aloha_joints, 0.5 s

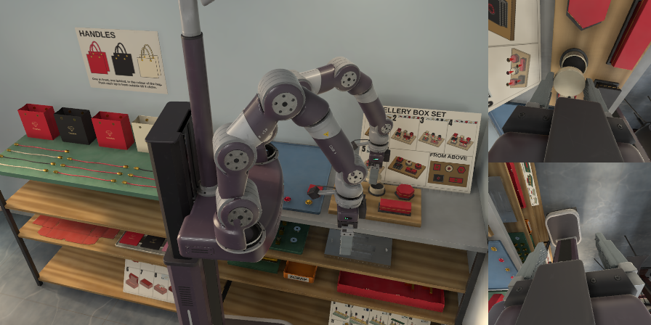R joints -15 0 29 120 0 31 15, 330 -118 251, 0 0 -100, 0 -100 0, 94. L joints 27 50 21 78 0 30 -35, 462 391 86, -1 0 -100, -15 -99 0, 58. Torso joints 785. Base. Camera 245 -1033 1122, -15 81 -57, 99 15 -6
[0.464, 0.876, 0.374, 1.368, -0.008, 0.529, -0.609, 0.61, -0.258, 0.008, 0.499, 2.096, -0.002, 0.539, 0.260, 1.00, 0.785, 0.000, 0.000, 0.000]

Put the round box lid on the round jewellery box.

[0.437, 0.959, 0.360, 1.291, 0.001, 0.530, -0.590, 0.55, -0.257, 0.008, 0.499, 2.096, -0.001, 0.539, 0.258, 1.00, 0.785, 0.000, 0.000, 0.000]
